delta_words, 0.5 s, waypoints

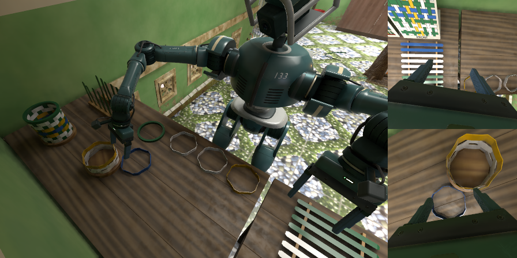R -295 622 457, -23 95 -23, -70 0 71, 96. L 272 413 146, -29 92 -26, -66 0 75, 90. Base. Camera 732, 1 74 68, 100 -2 0

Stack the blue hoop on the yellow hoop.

R right 48 down 41 away 1 tipaway 9 cw 6 tipright 10 close 4 L right 0 B500500500
